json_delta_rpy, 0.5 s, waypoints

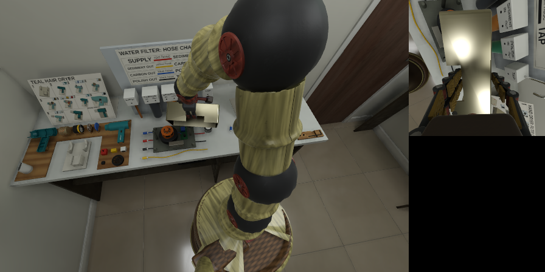R 541 -90 320, 36 -23 -90, 74 -52 43, 65. Head -32 59. Camera 36 155 990, 44 -27 -86, -52 -85 0

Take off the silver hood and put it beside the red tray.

{"arm": {"position": {"x": -87.6, "y": -169.5, "z": 1.3}, "rotation": {"roll": 4.6, "pitch": 6.7, "yaw": -29.3}, "grip": 0.42}}
